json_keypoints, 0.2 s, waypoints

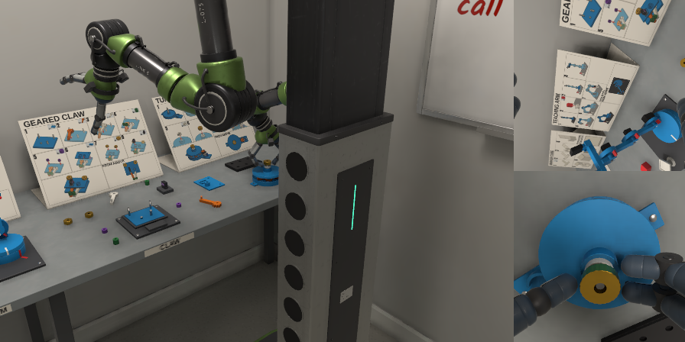R 409 -265 59, 0 1 -100, 47 88 1, 32, tips 0 -25 129, 12 24 130, -12 24 131. L 464 341 382, 80 21 -56, -54 -14 -83, 126, tips 0 75 145, 12 -74 147, -12 -74 147. Base. Camera -733 751 692, 70 -59 -39, -65 -76 -1
{"right": {"points": [409.0, -265.6, 179.3, 397.0, -287.8, 59.1, 421.3, -242.0, 59.4], "thumb": [0.0, -25.0, 129.4], "index": [11.5, 24.1, 130.5], "middle": [-11.5, 23.9, 131.1]}, "left": {"points": [367.7, 316.0, 448.7, 424.5, 331.1, 321.1, 503.4, 351.8, 442.3], "thumb": [0.0, 75.2, 145.4], "index": [11.5, -74.1, 146.5], "middle": [-11.5, -74.1, 146.5]}, "base": [0.0, 0.0, 0.000]}

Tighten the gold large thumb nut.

{"right": {"points": [408.7, -265.3, 178.8, 410.9, -291.3, 58.8, 407.2, -239.4, 58.8], "thumb": [0.0, -25.0, 129.3], "index": [11.5, 24.2, 130.4], "middle": [-11.5, 24.8, 131.0]}, "base": [-0.2, 0.0, 0.000]}
